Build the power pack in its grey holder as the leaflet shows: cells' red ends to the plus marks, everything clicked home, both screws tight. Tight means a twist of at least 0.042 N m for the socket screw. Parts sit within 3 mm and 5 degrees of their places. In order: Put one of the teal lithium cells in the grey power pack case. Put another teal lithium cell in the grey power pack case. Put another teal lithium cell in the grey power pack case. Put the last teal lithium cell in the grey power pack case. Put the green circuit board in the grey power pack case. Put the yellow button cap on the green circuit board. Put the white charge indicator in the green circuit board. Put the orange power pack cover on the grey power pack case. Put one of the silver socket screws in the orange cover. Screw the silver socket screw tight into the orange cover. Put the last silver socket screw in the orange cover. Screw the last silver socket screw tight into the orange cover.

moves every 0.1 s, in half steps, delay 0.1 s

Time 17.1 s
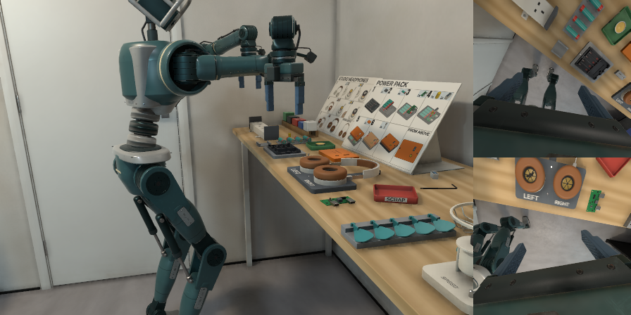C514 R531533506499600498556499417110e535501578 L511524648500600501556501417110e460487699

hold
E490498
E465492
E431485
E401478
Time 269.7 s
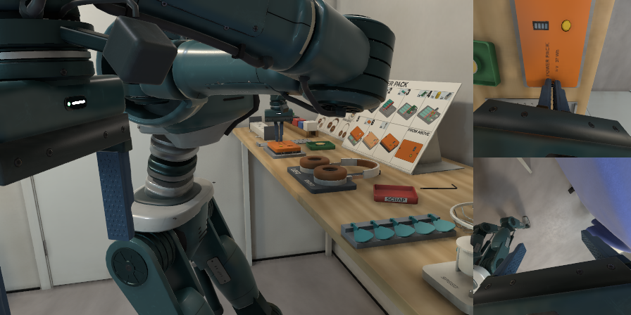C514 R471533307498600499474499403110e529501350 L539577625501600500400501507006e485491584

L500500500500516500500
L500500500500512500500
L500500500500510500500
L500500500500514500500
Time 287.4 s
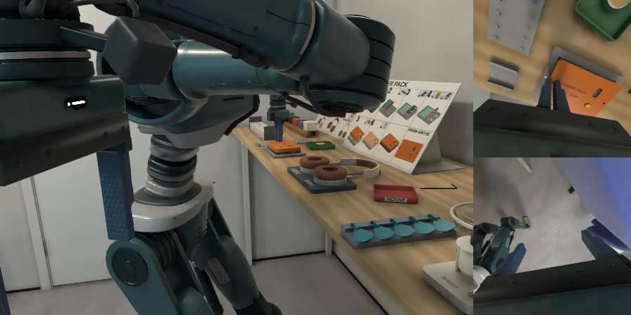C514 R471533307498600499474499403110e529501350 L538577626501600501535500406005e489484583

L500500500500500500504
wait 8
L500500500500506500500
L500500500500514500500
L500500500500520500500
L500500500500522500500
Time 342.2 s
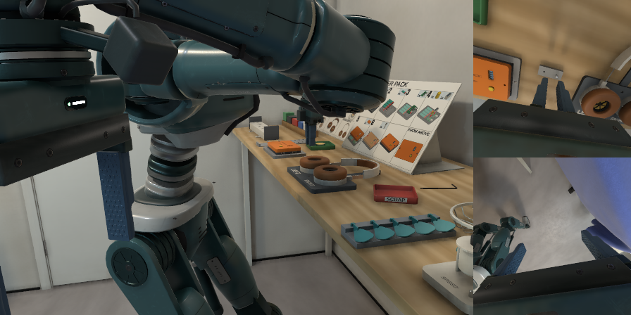C514 R471533307498600499474499403110e529501350 L561571571500600501521501402018e498478582

L501530496
L499516502
L499506502
hold
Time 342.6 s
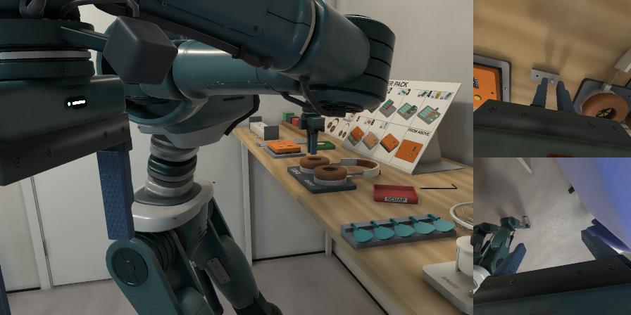C514 R471533307498600499474499403110e529501350 L561578570500600501518501402018e502480583

L500500500
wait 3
L500510500
L502518501
L502516501
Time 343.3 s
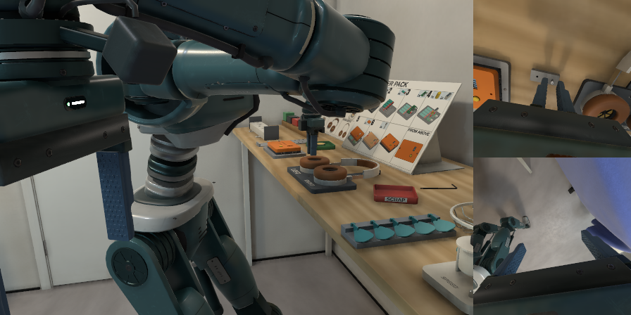C514 R471533307498600499474499403110e529501350 L561579570500600501519501402018e502481583

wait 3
L500500500
hold
hold
L500500500500500500497
hold
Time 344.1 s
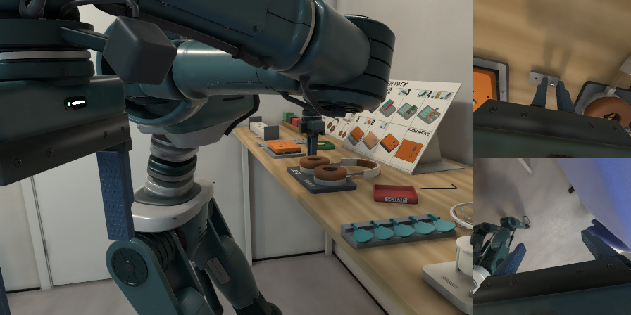C514 R471533307498600499474499403110e529501350 L561580570500600501519501402018e503481583

L499500497500500500493
hold
L500500500500500500496
hold
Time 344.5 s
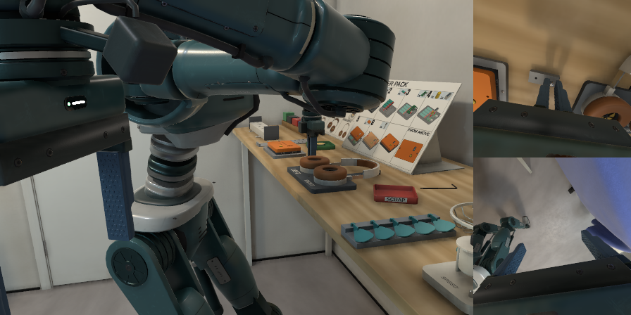C514 R471533307498600499474499403110e529501350 L561580569500600501519501402007e503481583

L500500500500500500497
hold
hold
L500500500500500500504
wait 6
L500492500
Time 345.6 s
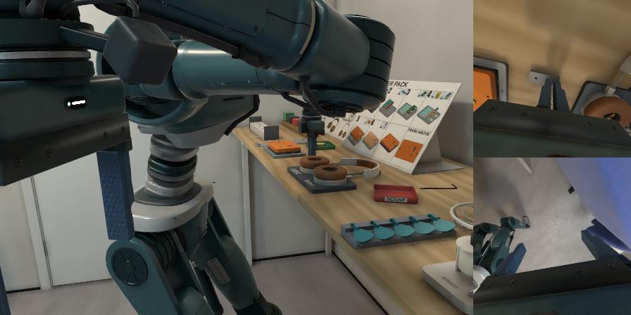C514 R471533307498600499474499403110e529501350 L561580569500600501519501402006e503481583

L500484500
L500476500
L500470500
L499460504e477490499
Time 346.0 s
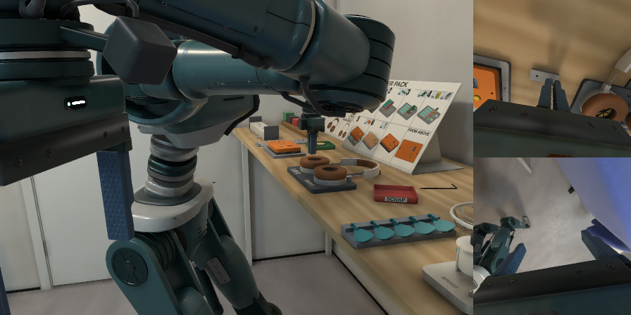C514 R471533307498600499474499403110e529501350 L561577569500600501519501402006e502480583

L496454507e472488497
L487462521
L478478533
L473490544
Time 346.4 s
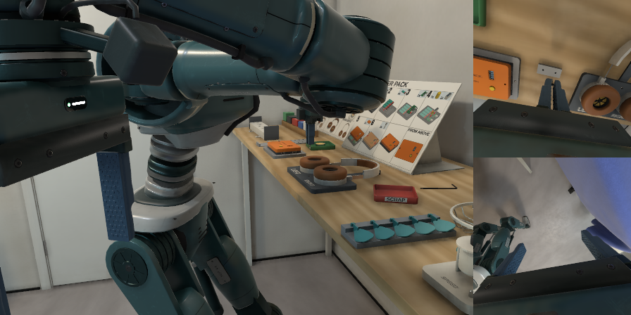C514 R471533307498600499474499403110e529501350 L559569572500600501519501402006e496477582

L472496547
L470500547
L470500545
L470500545
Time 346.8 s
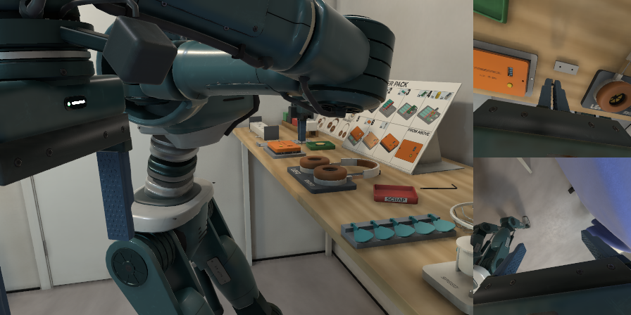C514 R471533307498600499474499403110e529501350 L554568580500600501519501402006e491474580

L470500545
L470500545
L473502542
L477508537
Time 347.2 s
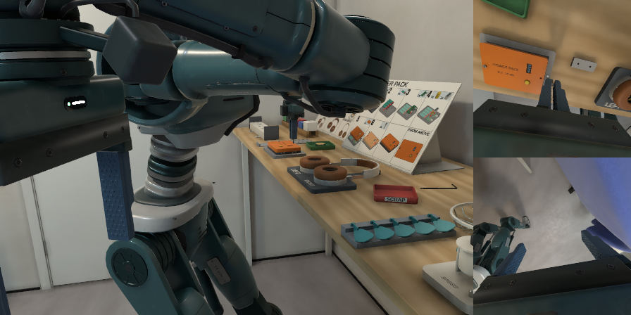C514 R471533307498600499474499403110e529501350 L547568591500600501519501402006e486473579

L483514526
L491516516
L496516505
L500510500
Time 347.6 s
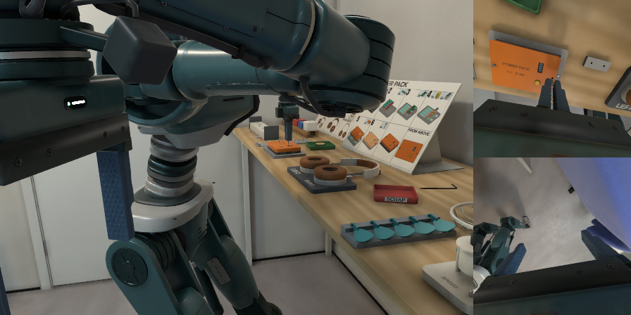C514 R471533307498600499474499403110e529501350 L544571596500600501519501402006e485473579

hold
hold
L500500500
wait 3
L499506497
L499512497
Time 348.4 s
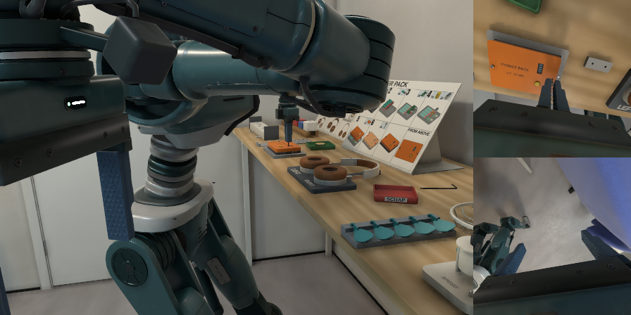C514 R471533307498600499474499403110e529501350 L544572596500600501519501402006e485473579

L499510497
hold
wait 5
L500502500
L500508500
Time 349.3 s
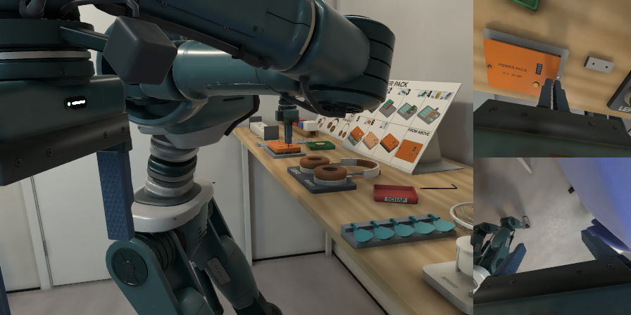C514 R471533307498600499474499403110e529501350 L544573595500600501519501402006e486474580

L500512500
L499512502
L500512500
L500510500
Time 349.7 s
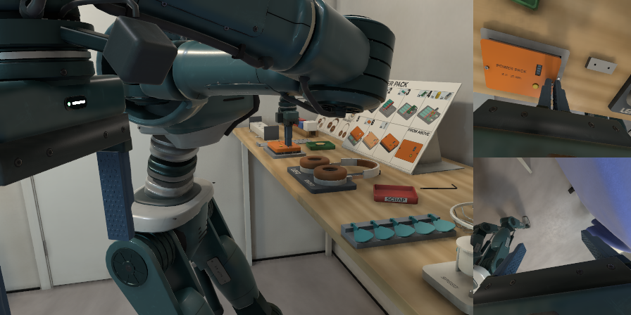C514 R471533307498600499474499403110e529501350 L544575595500600501519501402006e487475580

L500506500
hold
hold
hold
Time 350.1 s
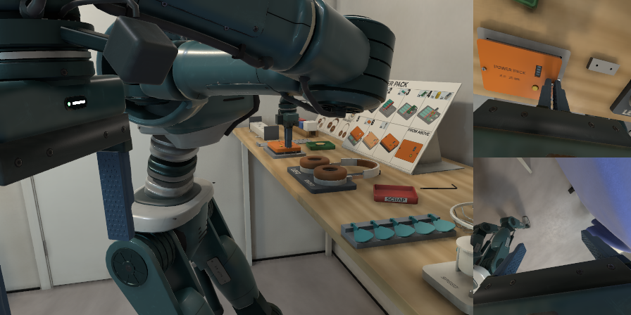C514 R471533307498600499474499403110e529501350 L544577595500600501519501402006e487475580

L500500500
L500502500
hold
L500504500
hold
hold
hold
L500502500
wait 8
L500502500500504500500
L500502500500516500500
L500502500500526500500
L500502500500532500500
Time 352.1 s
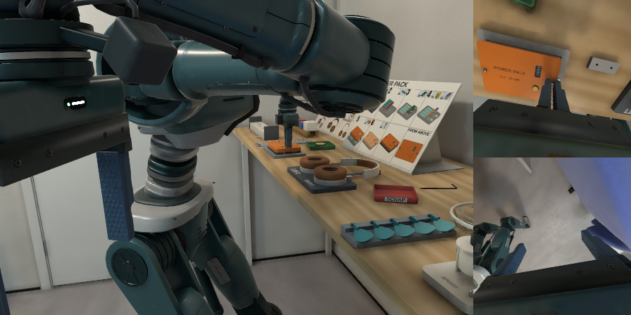C514 R471533307498600499474499403110e529501350 L544577595500600501517501401006e487475580

L500502500500534500500
L500502500500534500500
L500502500500532500500
L500502500500532500500
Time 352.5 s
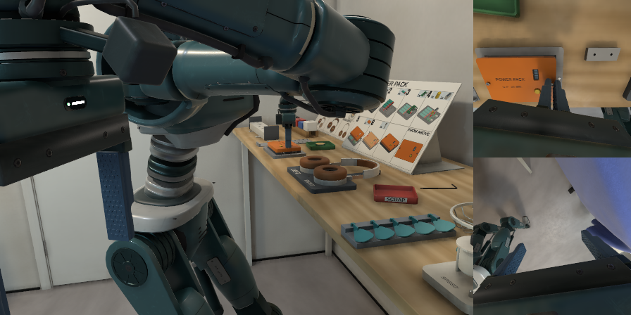C514 R471533307498600499474499403110e529501350 L544577595500600501491501400006e487476580

L500502500500534500500
L500502500500534500500
L500502500500532500500
L500502500500532500500
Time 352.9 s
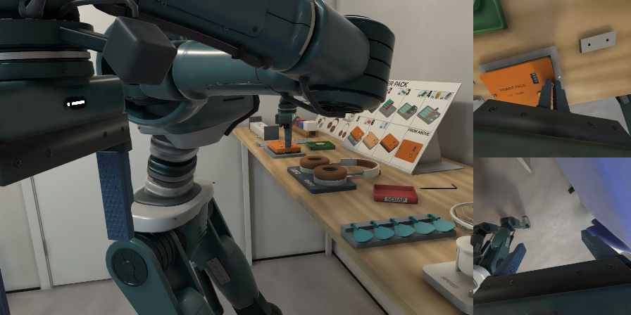C514 R471533307498600499474499403110e529501350 L544577595500600501468501405006e486476581

L500502500500532500500
L500502500500532500500
L500502500500532500500
L500502500500532500500
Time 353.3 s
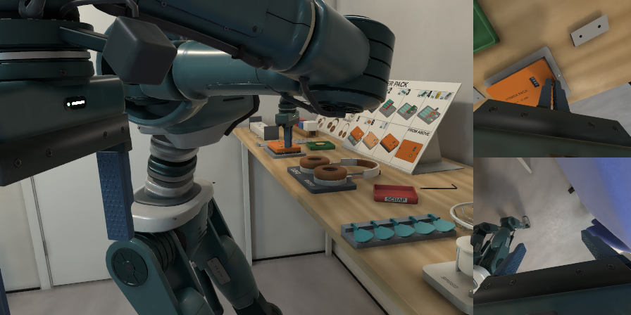C514 R471533307498600499474499403110e529501350 L544577595500600501448501415006e486477581

L500502500500532500500
L500502500500532500500
L500502500500528500500
L500502500500518500500
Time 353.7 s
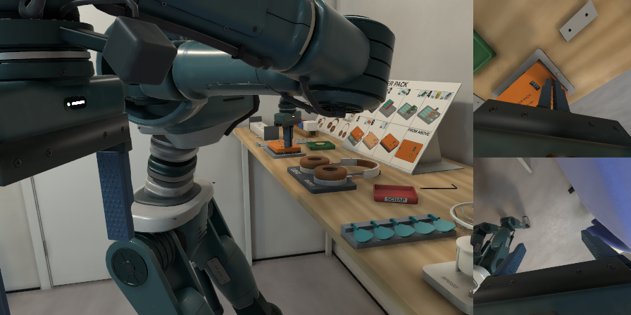C514 R471533307498600499474499403110e529501350 L545577595501600501431501427006e485477581

hold
hold
hold
L500502500499522502500
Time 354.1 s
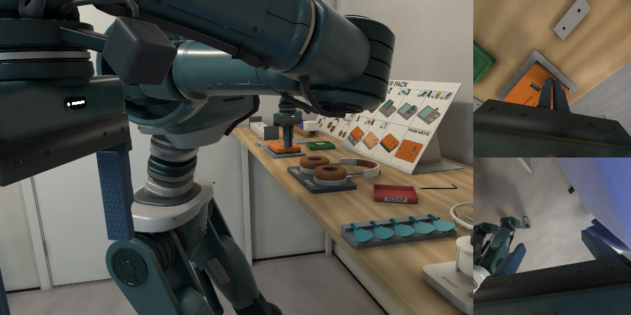C514 R471533307498600499474499403110e529501350 L545577595501600501424501435006e485478581

L500502500499556502500
L500502500500578500500
L500502500500582500500
L500502500500584500500
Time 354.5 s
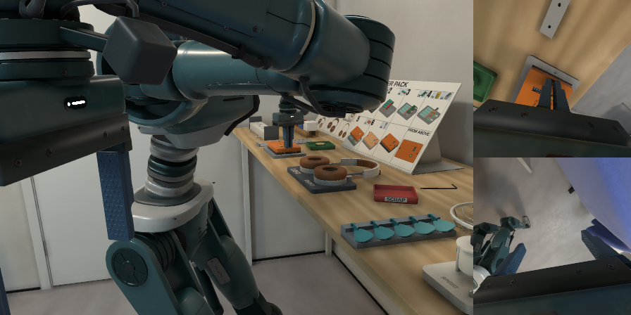C514 R471533307498600499474499403110e529501350 L545577595500600500407500463006e485478581

L500502500500584500500
L500502500500582500500
L500502500500582500500
L500502500500584500500
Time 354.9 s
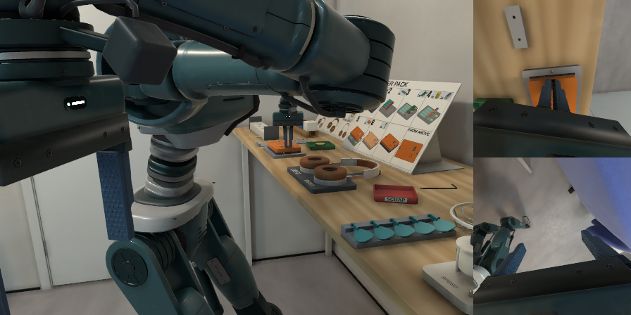C514 R471533307498600499474499403110e529501350 L545577595500600500402500522006e484479581

L500502500500584500500
L500502500500574500500
L500502500500544500500
hold
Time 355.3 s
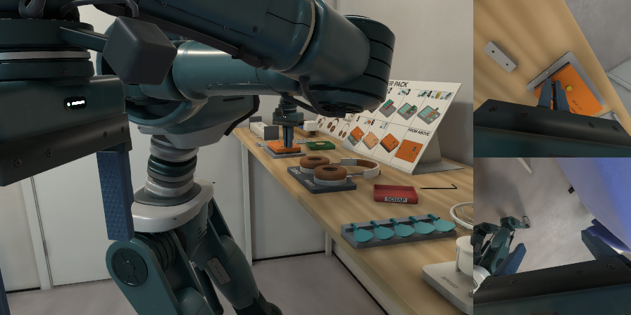C514 R471533307498600499474499403110e529501350 L545577594500600500430500571006e483480581

hold
L500500500500500500515
L500500500500500500507
hold
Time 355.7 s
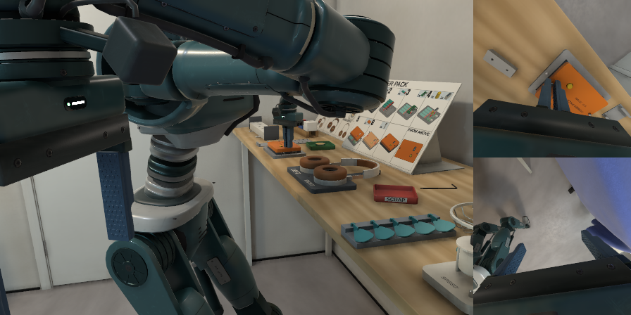C514 R471533307498600499474499403110e529501350 L545577594500600500435500576011e483480581

hold
hold
hold
L500500500500484500500
L500500500500440500500
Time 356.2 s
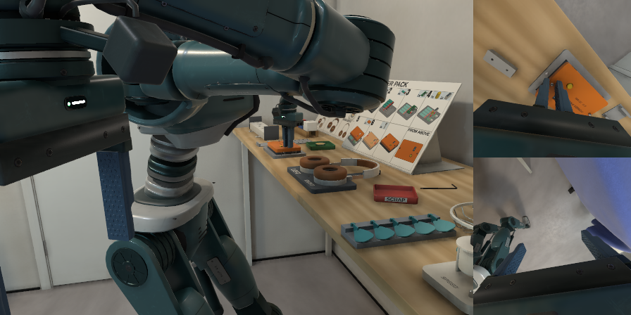C514 R471533307498600499474499403110e529501350 L545577594500600500435500576013e483480581

L500500500500398500500
L500500500500378500500
L500500500500376500500
L500500500500376500500
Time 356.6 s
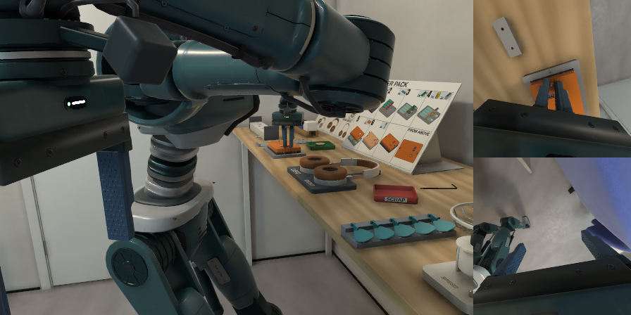C514 R471533307498600499474499403110e529501350 L545577595500600500403500526013e484479581

L500500500500376500500
L500500500500374500500
L500500500500374500500
L500500500500374500500
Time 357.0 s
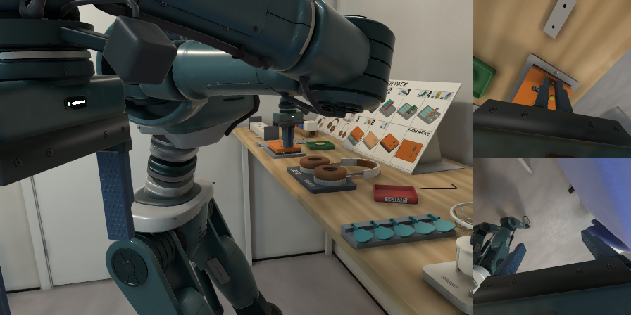C514 R471533307498600499474499403110e529501350 L545577595500600500419500441013e487476580

L500500500500374500500
L500500500500374500500
L500500500500374500500
L500500500500374500500
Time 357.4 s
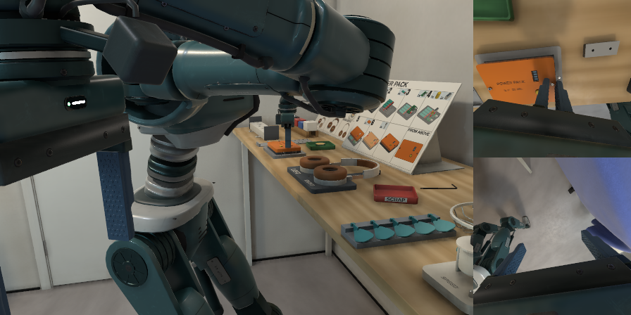C514 R471533307498600499474499403110e529501350 L544577595500600501496501400013e490473580

L500500500500390500500
L500500500500434500500
L500500500500478500500
hold
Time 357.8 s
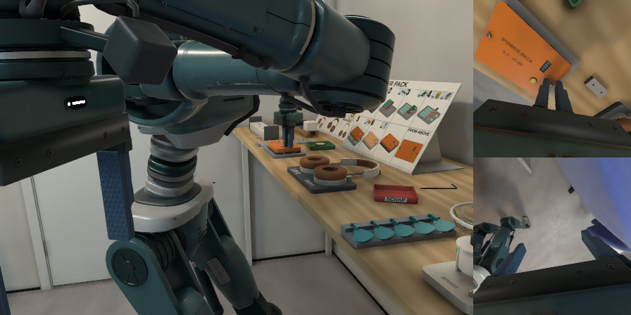C514 R471533307498600499474499403110e529501350 L543577595499600500564501423013e493470579

hold
hold
L500500500500500500496
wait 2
L500500500500500500497
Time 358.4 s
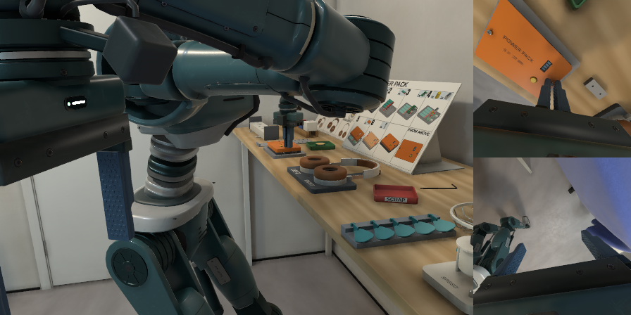C514 R471533307498600499474499403110e529501350 L543577595499600500565501424007e493470579

hold
hold
hold
hold
L500500500500500500504
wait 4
L500500500500510500500
L500500500500540500500
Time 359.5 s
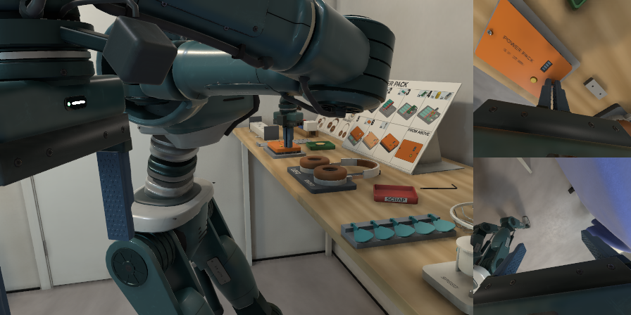C514 R471533307498600499474499403110e529501350 L543577595499600500565501424006e493470579

L500500500500568500500
L500500500500580500500
L500500500500584500500
L500500500500584500500
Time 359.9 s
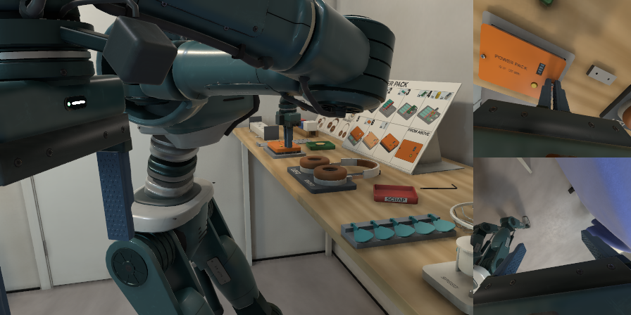C514 R471533307498600499474499403110e529501350 L544577595499600500530501404006e491471579

L500500500500584500500
L500500500500582500500
L500500500500582500500
L500500500500582500500
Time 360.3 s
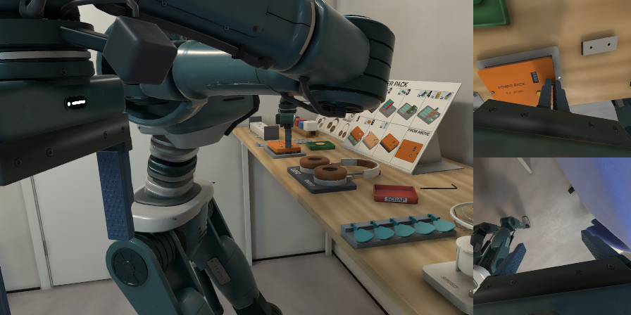C514 R471533307498600499474499403110e529501350 L544577595500600501470501404006e489473580

L500500500500584500500
L500500500500584500500
L500500500500584500500
L500500500500584500500
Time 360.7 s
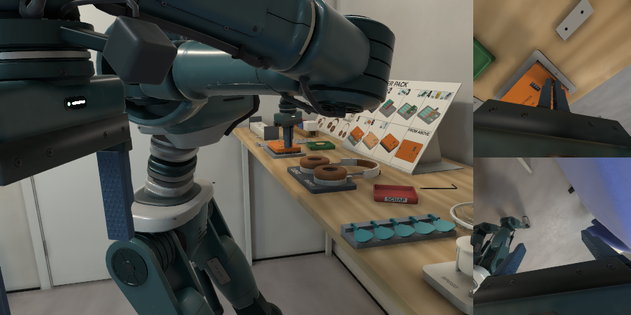C514 R471533307498600499474499403110e529501350 L545577595500600501422501438006e488475580

L500500500500584500500
L500500500500582500500
L500500500500582500500
L500500500500584500500
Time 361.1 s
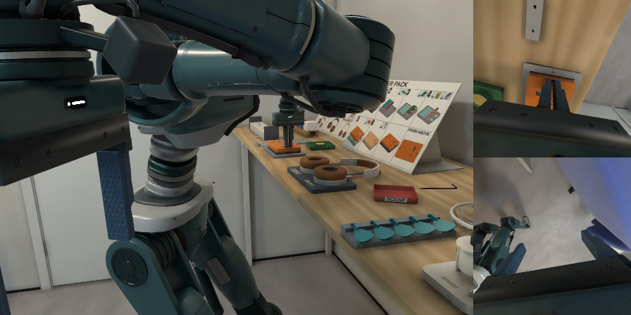C514 R471533307498600499474499403110e529501350 L545577595500600500401501485006e486477581

L500500500500584500500
L500500500500582500500
L500500500500584500500
L500500500500574500500
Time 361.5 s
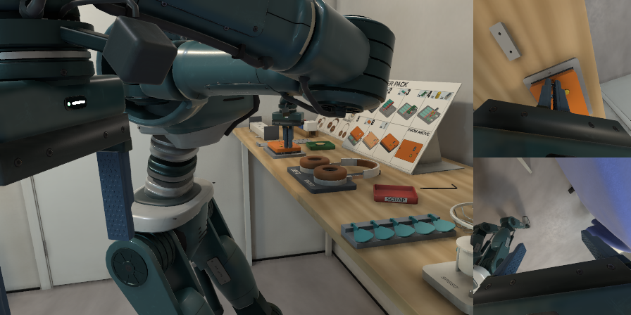C514 R471533307498600499474499403110e529501350 L545577594501600500413501550006e485478581

L500500500500544500500
hold
hold
L500500500500500500515
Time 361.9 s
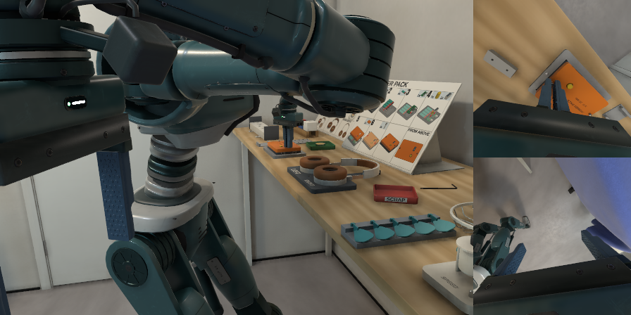C514 R471533307498600499474499403110e529501350 L545577594501600500436501577006e484479581

L500500500500500500507
hold
hold
hold
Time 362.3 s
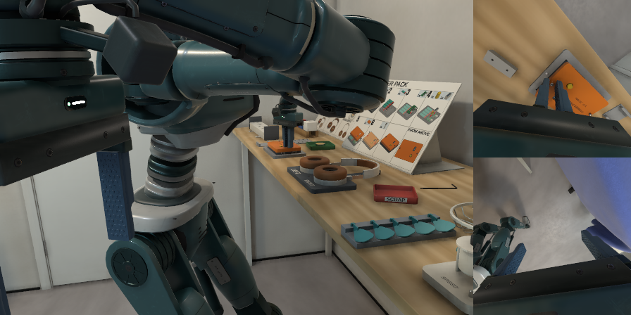C514 R471533307498600499474499403110e529501350 L545577594501600500436501577013e484479581

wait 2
L500500500500486500500
L500500500500440500500
L500500500500398500500
L500500500500378500500
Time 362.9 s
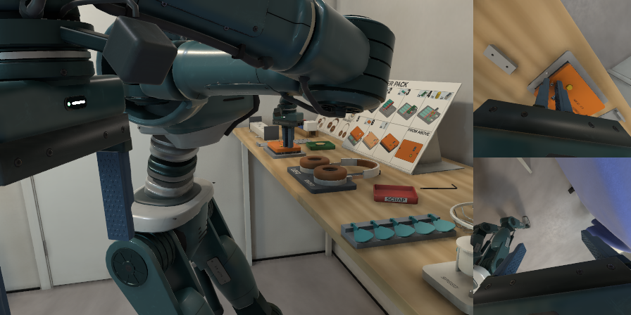C514 R471533307498600499474499403110e529501350 L545577594501600500424501564013e485478581

L500500500500376500500
L500500500500374500500
L500500500500374500500
L502500501500374500500
